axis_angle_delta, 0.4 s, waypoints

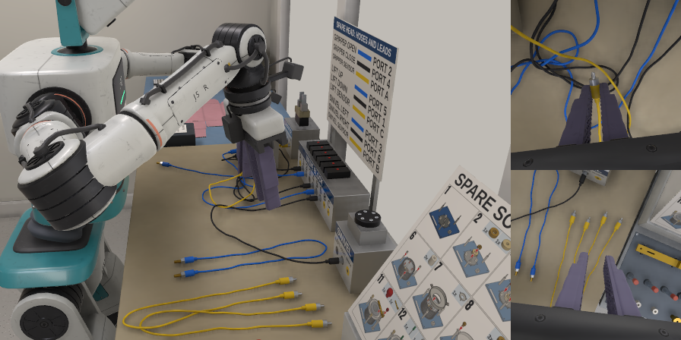R 407 -351 1099, 19 5 -98, 25 -97 0, 23. L 432 122 920, -2 0 -100, 41 -91 -1, 12. Base. Camera 270 -1067 1497, 14 89 -43, 99 -15 1

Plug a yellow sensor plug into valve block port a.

right position: 0.0 0.0 0.0
left position: 13.1 10.0 1.5; rotation: 0.00 -0.04 -1.00 22.1; gripper: 0.0
base: 0.0 0.0 0.0
